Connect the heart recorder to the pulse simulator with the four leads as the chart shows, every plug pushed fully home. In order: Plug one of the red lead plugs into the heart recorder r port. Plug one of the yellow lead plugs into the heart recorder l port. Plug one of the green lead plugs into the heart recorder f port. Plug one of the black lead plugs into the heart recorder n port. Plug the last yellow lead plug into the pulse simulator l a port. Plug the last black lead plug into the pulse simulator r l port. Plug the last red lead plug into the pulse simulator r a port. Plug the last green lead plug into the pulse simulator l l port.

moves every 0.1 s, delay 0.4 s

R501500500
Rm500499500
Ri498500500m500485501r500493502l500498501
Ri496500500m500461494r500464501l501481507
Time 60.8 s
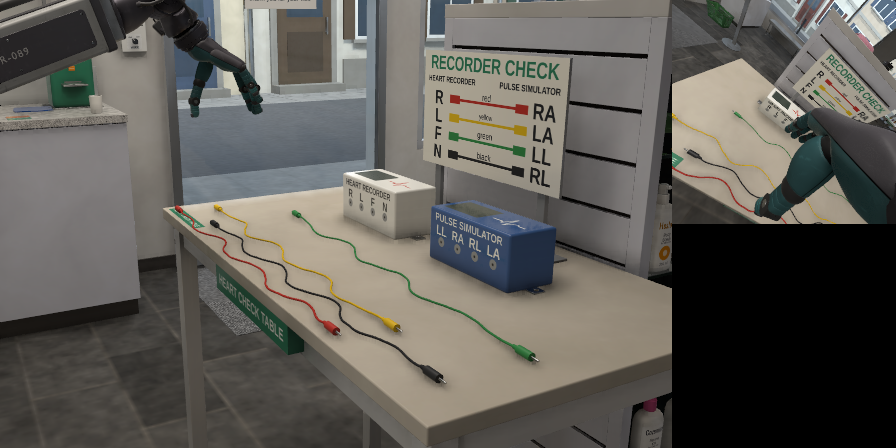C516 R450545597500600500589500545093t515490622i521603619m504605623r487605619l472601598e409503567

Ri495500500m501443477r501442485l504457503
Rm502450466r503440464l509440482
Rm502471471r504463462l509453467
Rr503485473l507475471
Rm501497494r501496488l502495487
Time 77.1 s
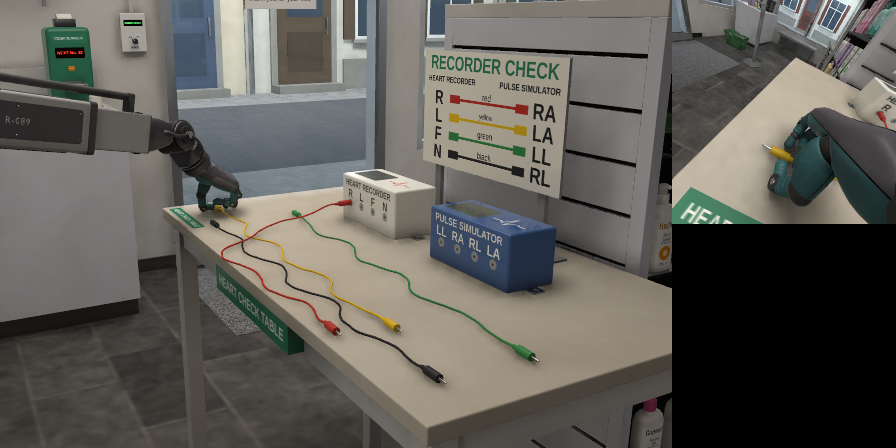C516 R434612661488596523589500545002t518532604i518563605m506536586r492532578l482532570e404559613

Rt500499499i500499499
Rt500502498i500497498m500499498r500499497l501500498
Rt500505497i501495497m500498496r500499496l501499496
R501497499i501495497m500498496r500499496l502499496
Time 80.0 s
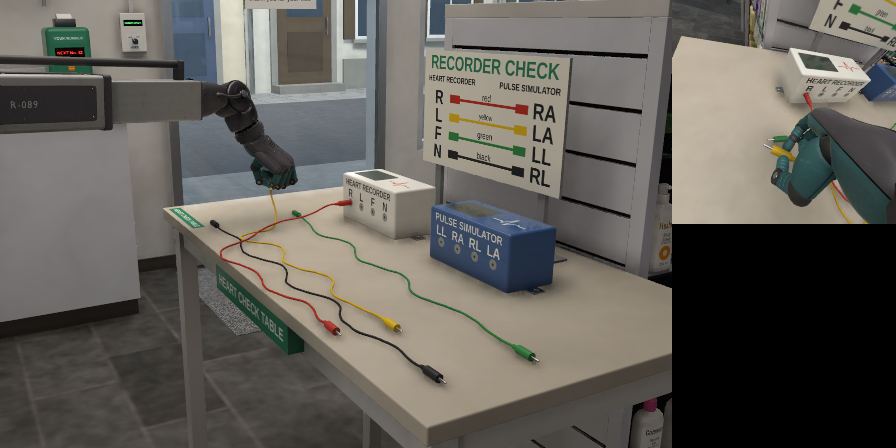C516 R469596646485594530595522479000t517536604i519558604m507533572r492529566l483531558e433542615

R534504470505527507500
R538508476505525506500
R539513489504521505500
R536515501504517503500
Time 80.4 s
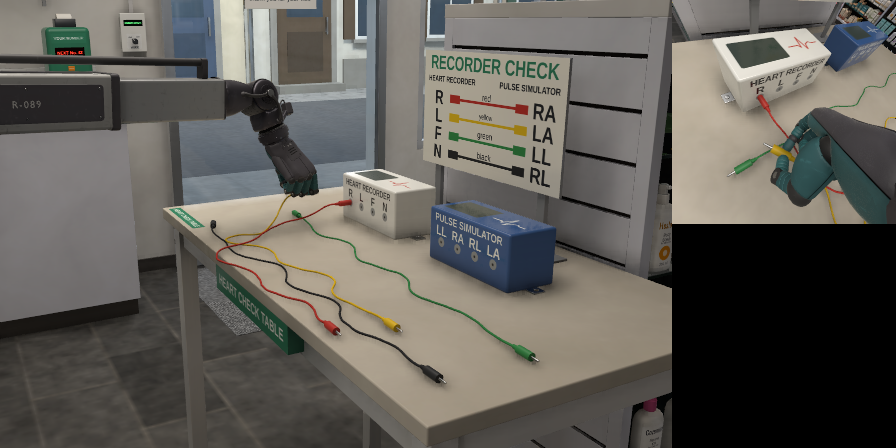C516 R483597632488591540578534447000t518537604i519558604m507533570r492529564l483530557e446541607

R528514508502512502500
R519509508501507501500
R510504505501503500500
Rt499504497
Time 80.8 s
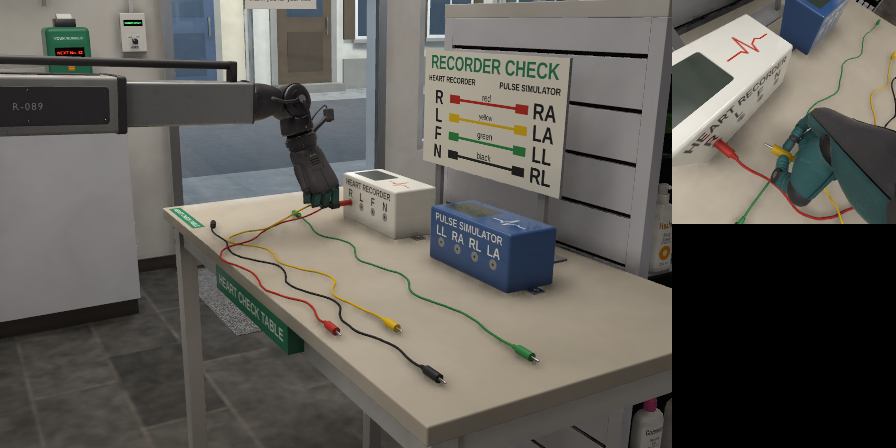C516 R499601623497586550548545425000t518537604i519558604m507533570r492529564l483530557e466544602

Rt500502499i501496498r500500499l500500501
Rm500500502r500501500l501500502
Rt500501498m500500504r500500501l501501504
R503500502i501497498m500500504r500500502
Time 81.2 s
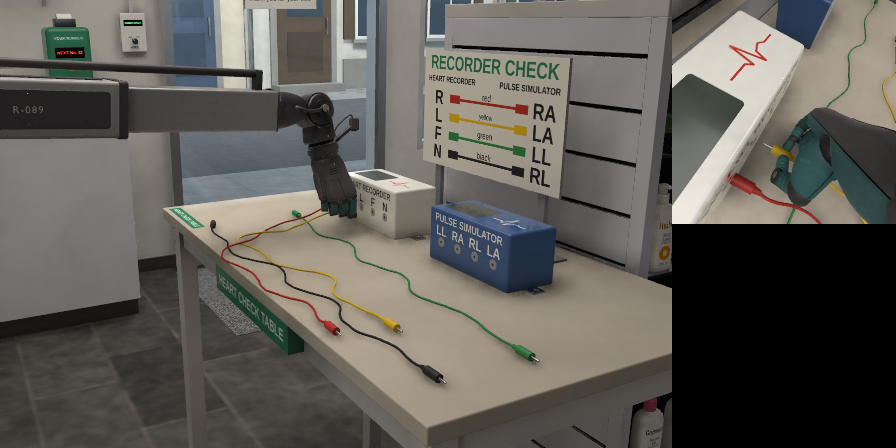C516 R507604625501585552540547422000t518537604i519558604m507533570r492529564l483530557e471547605

R505500505m500500504r499500502l501500504
R505500505r499500502l501500503
R505500503t499501499
R504500501m500501501l501501502
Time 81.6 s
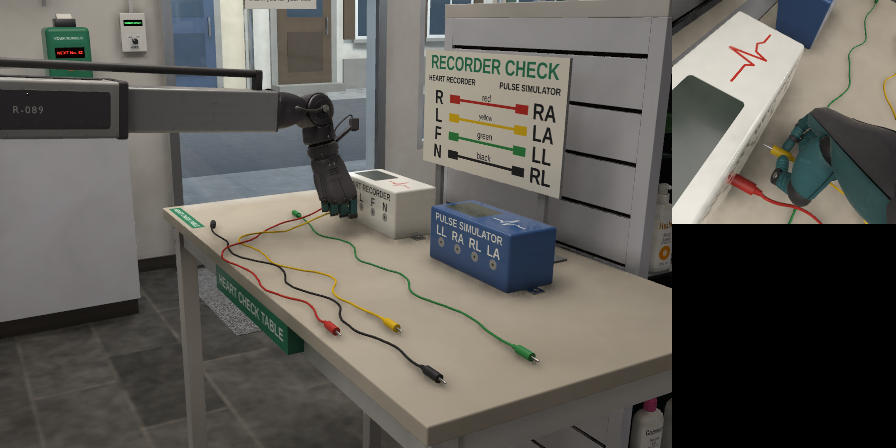C516 R507604625501585552541547422000t518536604i519558604m507533573r492529566l483531559e471547605

R503499501t500501499m500501501
R502499500
hold
hold
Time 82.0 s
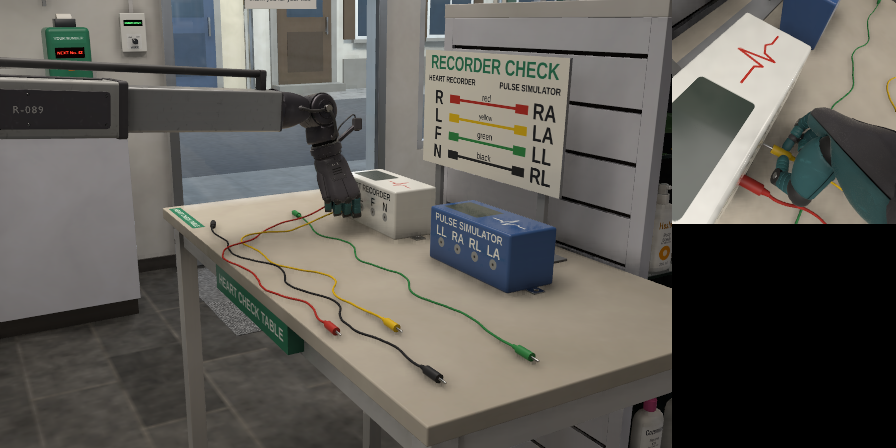C516 R508604627501585552541547422000t518536603i520558604m507533576r492529569l483531561e473547607

hold
R501500500t500504498i500494497m500500501r500501500l501500502
R501499501t500507496i501491495m500499499r500500498l501500500
R502499501t501509495i502490494m500499497r500500496l501500498
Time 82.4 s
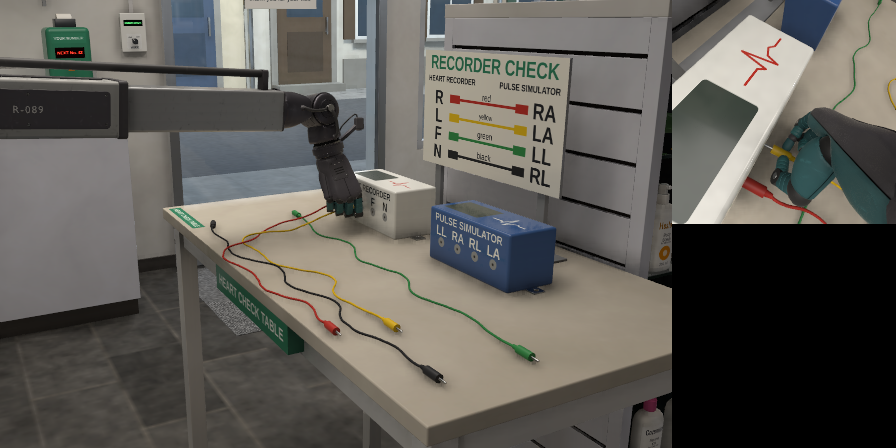C516 R509604627501585552541547422000t518536604i520558604m507534577r492529569l483531562e474547607

Rt501510495i502490494m500499496l501500497
R503499501m500499496r500500496l501500497
R504499502t501512493i501489493m500500496r500500496
R505499503t502514491i503487492
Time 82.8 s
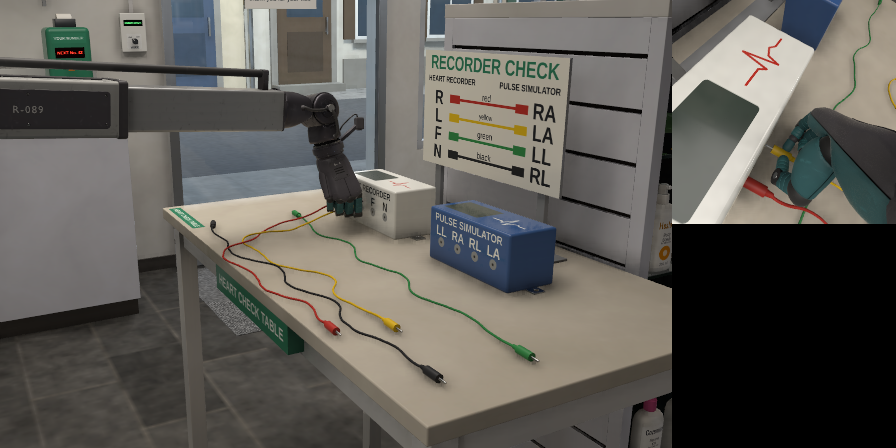C516 R509604628501585552541547422000t518536604i520557604m507533576r492530569l483531561e474547607

R506500502t502516489i503485490l500500499
R506500502t503518488i504484489
R507501502t504520486i504483487
R507501504t504521484i504482486m500500499l501500500
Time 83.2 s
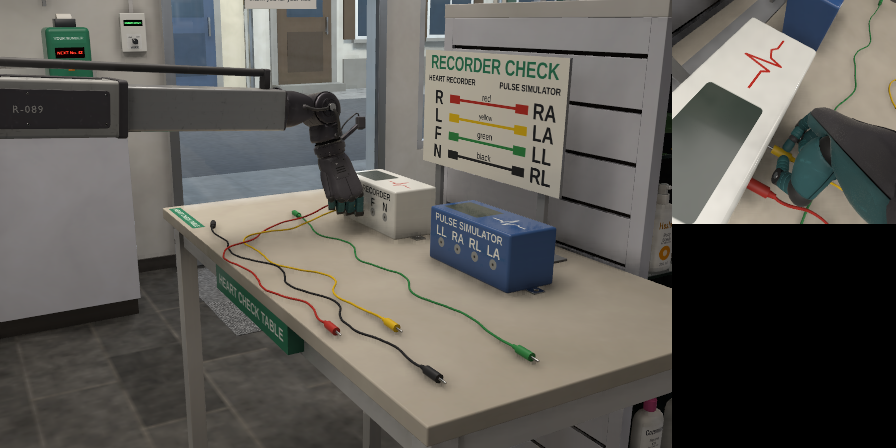C516 R510603628501585552541547422000t517537604i519557603m507532571r492529565l483531558e474546608

R507501505r500499499
R506500504
R507500503
hold
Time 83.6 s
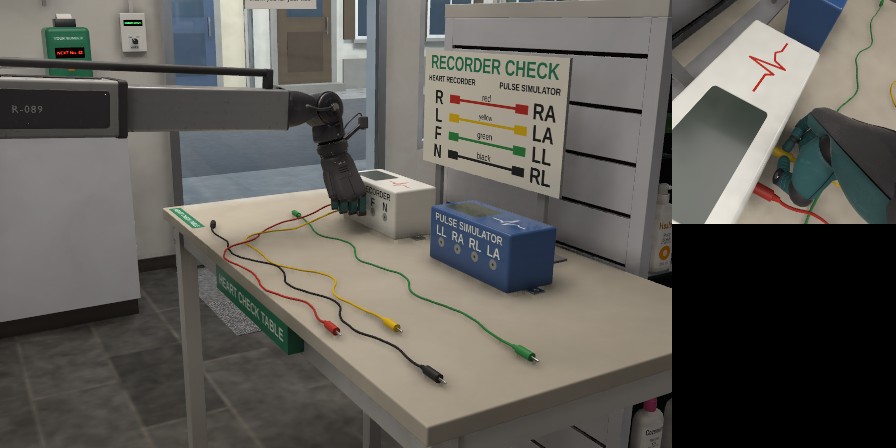C516 R512604629501585552541547422000t516537604i519556603m507533570r492529564l482531557e476547609

R506501503t505520485i504481485
hold
hold
R503501501t503511493i502490493
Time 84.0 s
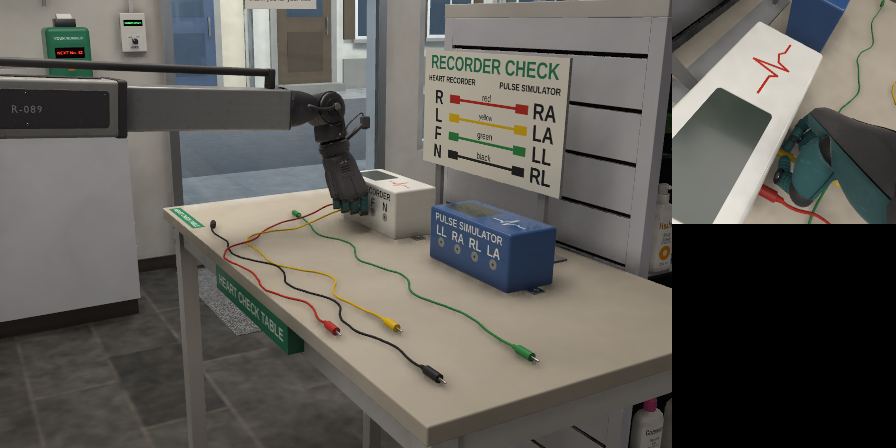C516 R512603629501585552540547422000t515538604i519557603m507533570r492529564l483531557e477547609

R500501500t500501500i499500500
R499501499t500499500i500501500
R498499498
R494489496499498500500t499499499i500501500
R489479493499496500500t500499499
R484478495497489498500t500495501i499505501m500500501r500500501l500500501
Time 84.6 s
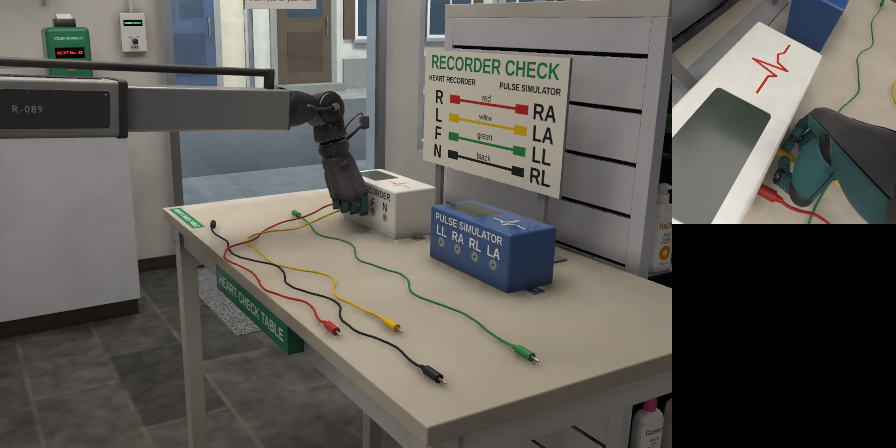C516 R512603629502585552541547422000t515537605i519558603m507533570r492529564l483531557e477547609

R482486500495482497500t501494501i499506501m500501507r499501507l500500502
R483494505494477495500t502496500m500502507r499501506l500500508
R485501508495475494500m500501506r499502509l500500510
R486504509495475494500m499500507r500502508l500501508
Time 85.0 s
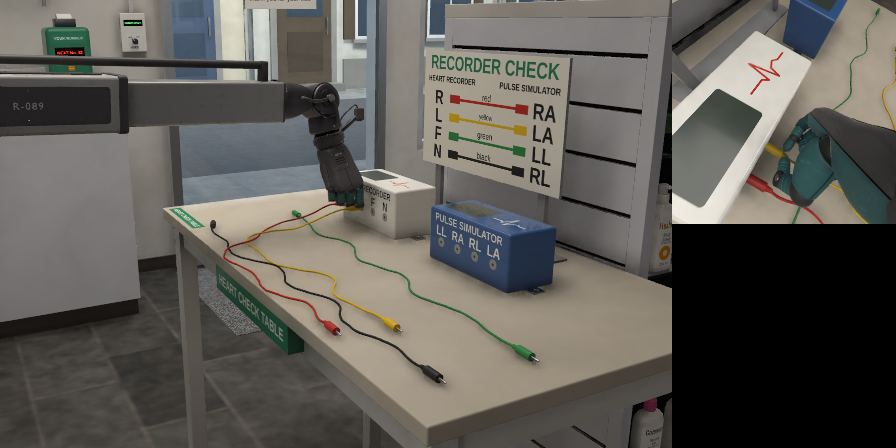C516 R507597627499586550547545424000t515534604i519560604m507533570r492529564l483531557e472541607

R486505510496475494500m499501507l500501504
R486505509496475493500m499503505l500501502
R485506509497475492500m500503504r500500501l500501504
R485506509498475492500m500501503
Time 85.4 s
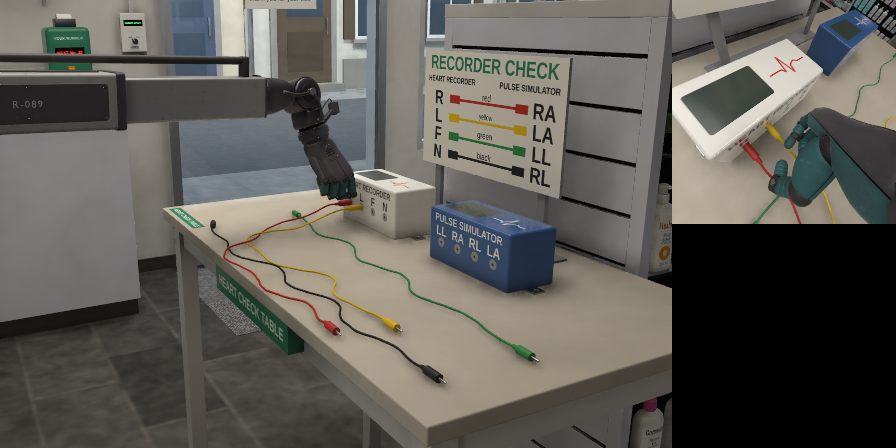C516 R500596630490591541574534442004t517530604i518565605m507534578r492531575l482531566e463541608

R486506508499475492500
R486505508499475492500m500500502
R486505508500475492500
R486506508501475492500
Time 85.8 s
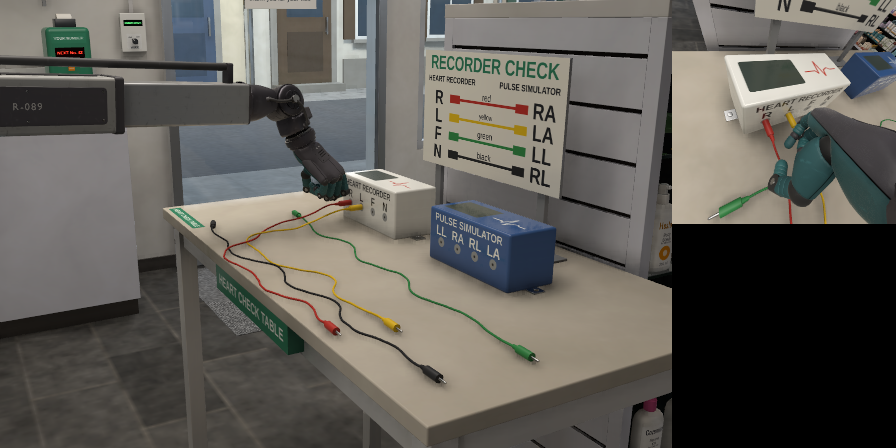C516 R494599635486594531593523472005t517530604i518565605m506536585r492531578l482532570e455544607

R486506508502475493500
R487505507502477493500
R489504506503480494500
R492503504503485496500
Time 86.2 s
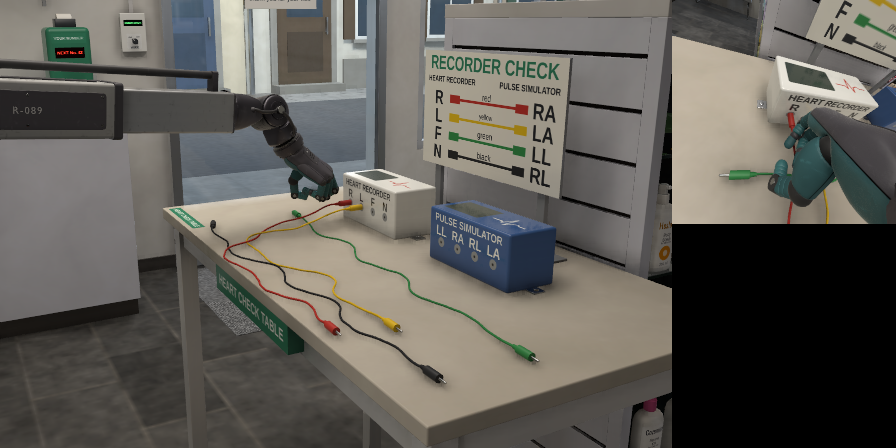C516 R488602638488596524599511508005t517530604i518565605m506536586r492531578l482532570e448548604

R495502502502490498500
R498501501501495499500
hold
hold
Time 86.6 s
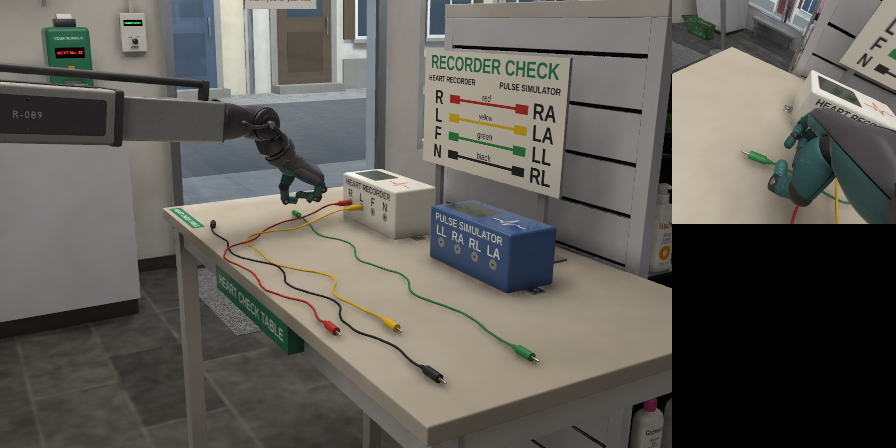C516 R483603641489597523593502536005t517530604i518565605m506536586r492531578l482532570e445552600

hold
R499505503
R498511506501499500500
R498514509501498500500
R498514509500498500500
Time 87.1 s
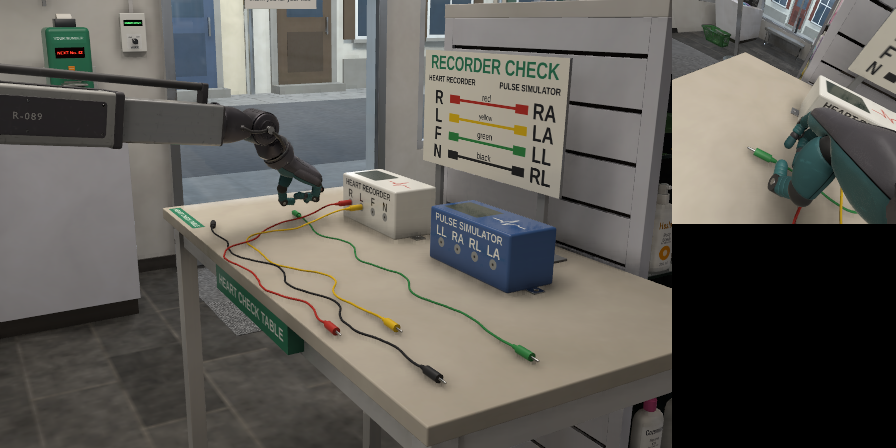C516 R482604642489597523591500540005t517530604i518565605m506536586r492531578l482532570e445553599

R498513507
R499512504t500502500i500499500
R500509501t500505500i500496500
R500506500
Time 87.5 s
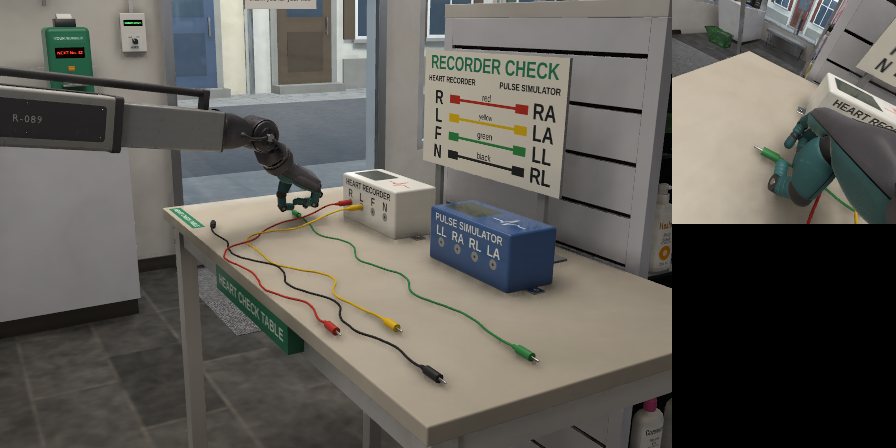C516 R481608645489596524591500542005t517530604i518565605m506536586r492531578l482532570e445556601

R500503499i500495499
Rt500502500i501495499
Ri501495499
Rt500498499i500499499
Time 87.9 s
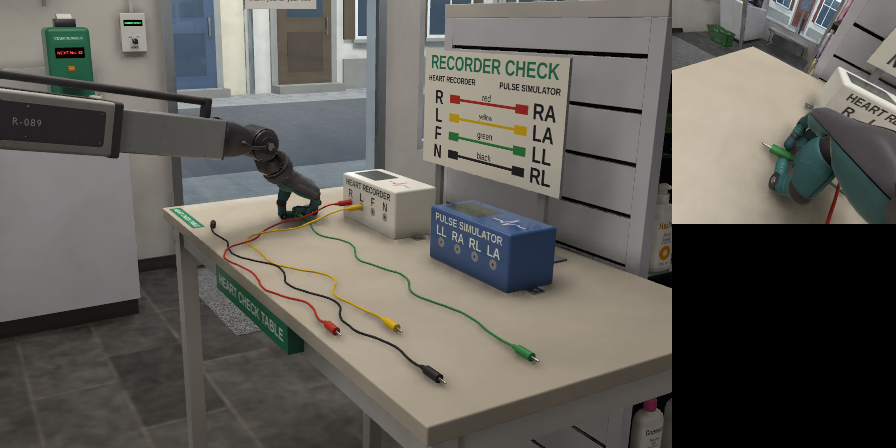C516 R481613646489597524591500542001t517533604i518563605m506536586r492531578l482532570e445560603

Rt500501499i500497498m500499498r500499497l501500498
R501501500t501504498i501495497m500498496r500499496l501499496
R501497500m500498496r500499496l502499496
R501491500t500506498i501493497m500498496r500499496l502499496
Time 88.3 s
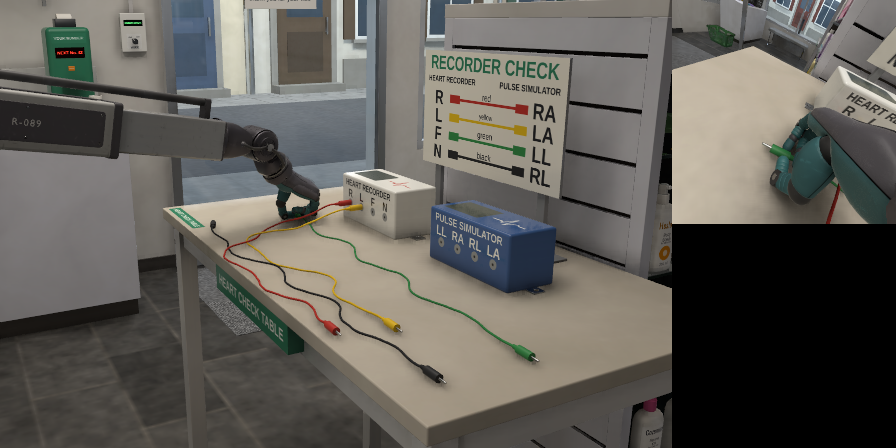C516 R481613646489597524591500542000t518535603i519559604m506536586r492531578l482532570e444560603

R501484497t500504499i501495498m500498496r500499496l502500496
R502479494t500502499i501497498m500499496r500499496l501499496
R504476492m500499496r500499496l500500498
R505479491i500497498m500500497r500499496l500500499
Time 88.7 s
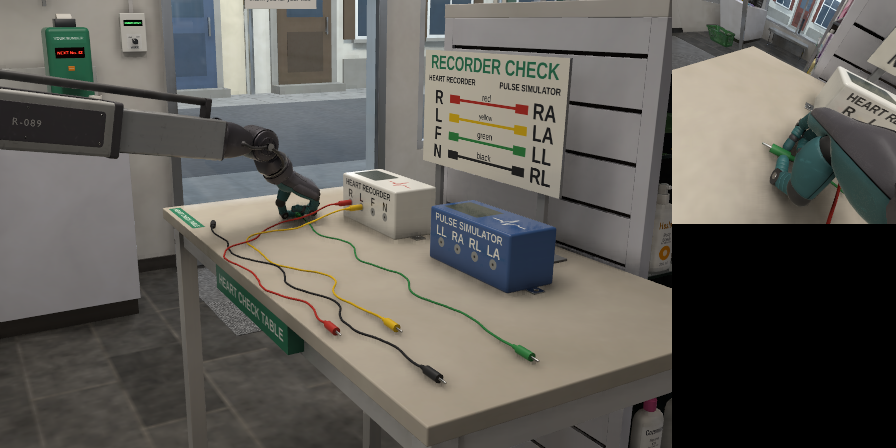C516 R481612646489597524591500542000t518536603i519558604m506534583r492530575l483531566e445560603

R504487493m500500497r500500497
hold
hold
hold
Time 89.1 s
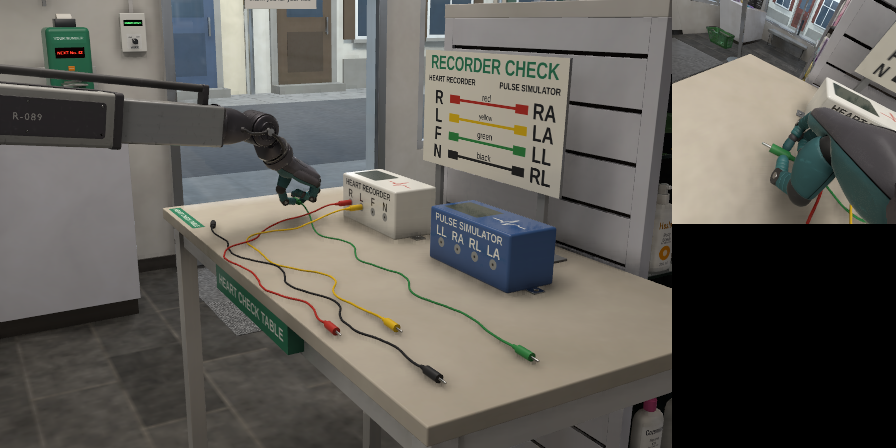C516 R482603644489597524591500542000t518536604i519559604m507533577r492529570l483530561e445552601

hold
R504499495500505502500
R506498490499510503500
R508498485498515505500
R509498482498519506500
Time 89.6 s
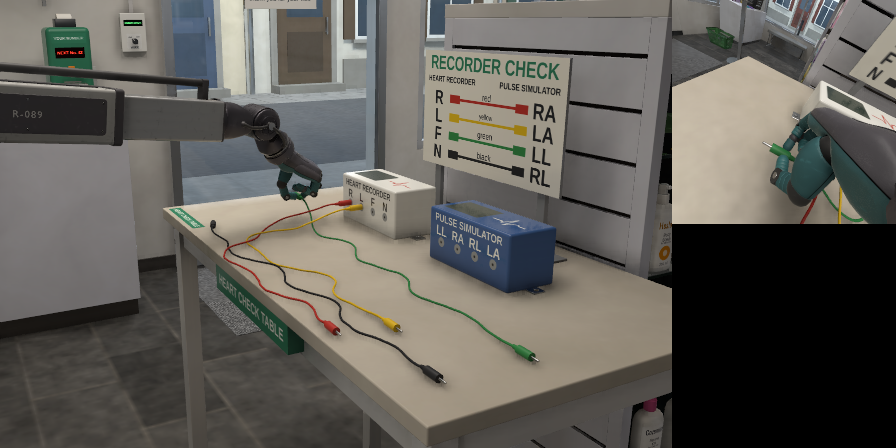C516 R482601643489597524591500542000t518536604i519559604m507533576r492529569l483530561e445551600

R511498480498523507500i501496498r499501498l500501501
R511497479498525508500t500503498i501495498m500500499r500500497l500501500
R511496478499526508500t500504497m500500497l500500499
R512496478499526508500i501494497m500500496r500500496l501500498
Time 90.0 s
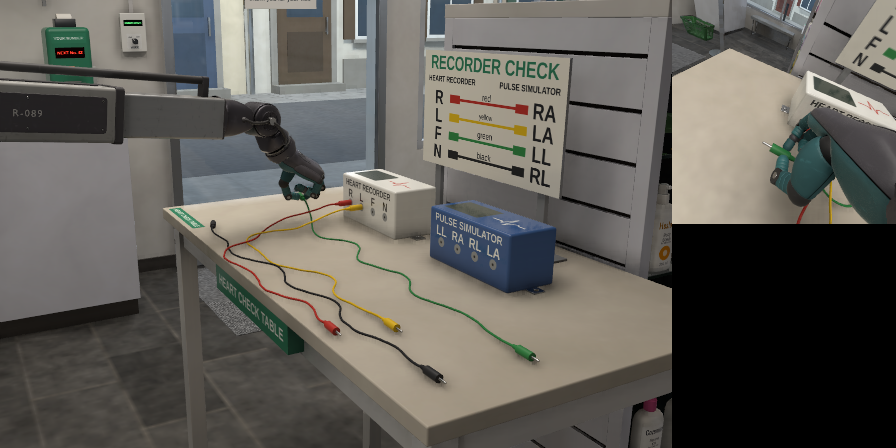C516 R485601637487596525597507523000t518536604i519559604m507533576r492529569l483530561e446549599

R512497478500526508500t500505497r500500496l501500498
R513498478501525509500t500506497i501493496m500500497l501500498
R513499477502525508500r500500497
R512499477502526508500i502492495
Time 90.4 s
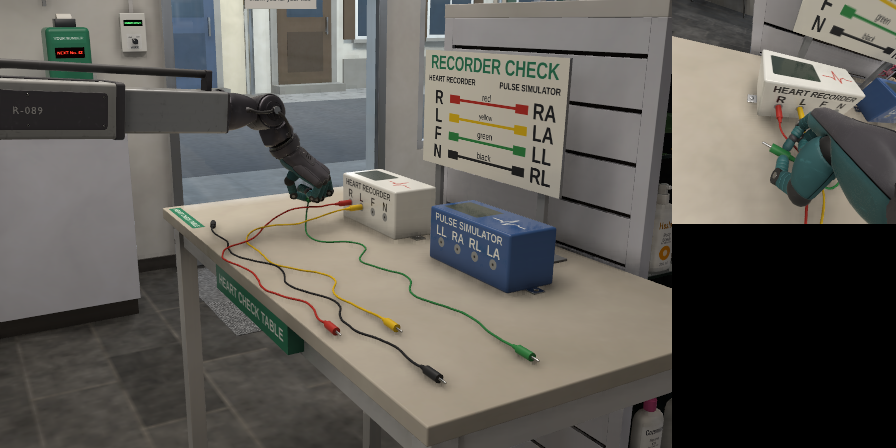C516 R489599629486595529597518487000t518537604i519558604m507533573r492529567l483531559e449545598

R512499478503526508500i501493496
R515499480504526507500t500505497
R518502483505525506500
R521505488505524506500t501506496i502493496
